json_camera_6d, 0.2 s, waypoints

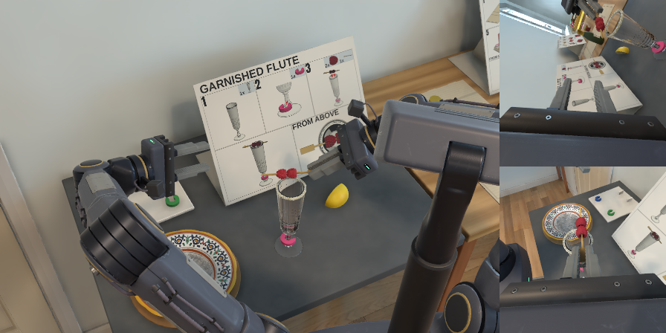R 131 8 1252, -80 45 39, -7 -72 69, 9. L -94 -19 1236, 83 -22 51, -3 90 44, 36. Base. Camera 1150, -2 -69 -72
{"right": {"position": [0.131, 0.008, 1.252], "rotation": [-0.593, -0.527, -0.610, -0.069, -0.721, 0.690], "gripper": 0.009}, "left": {"position": [-0.094, -0.019, 1.236], "rotation": [0.555, 0.385, -0.738, -0.033, 0.896, 0.442], "gripper": 0.036}, "base": [0.000, 0.000, 0.000]}

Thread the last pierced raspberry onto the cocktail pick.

{"right": {"position": [0.142, 0.019, 1.251], "rotation": [-0.594, -0.526, -0.609, -0.072, -0.719, 0.691], "gripper": 0.000}, "left": {"position": [-0.094, -0.019, 1.236], "rotation": [0.555, 0.386, -0.737, -0.034, 0.896, 0.443], "gripper": 0.036}, "base": [0.000, 0.000, 0.000]}
